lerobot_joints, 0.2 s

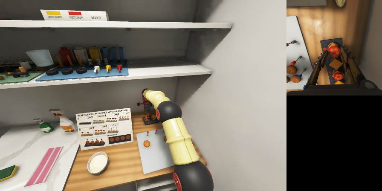R joints -10 35 21 60 -3 64 93, 756 120 76, 1 -5 -100, 99 15 0, 48. Torso joints 198. Base. Camera 69 190 807, 82 -3 -57, -4 -100 0
{"j1.pos": -10.4, "j2.pos": 35.5, "j3.pos": 20.6, "j4.pos": 59.9, "j5.pos": -3.3, "j6.pos": 63.8, "j7.pos": 93.2, "grip.pos": 37, "t1.pos": 197.8, "forward.pos": 0.0, "left.pos": 0.0, "turn_left.pos": 0.0}

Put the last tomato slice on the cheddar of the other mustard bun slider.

{"j1.pos": -10.5, "j2.pos": 35.7, "j3.pos": 20.5, "j4.pos": 59.8, "j5.pos": -3.4, "j6.pos": 63.9, "j7.pos": 92.8, "grip.pos": 35, "t1.pos": 197.8, "forward.pos": 0.0, "left.pos": -0.1, "turn_left.pos": 0.0}
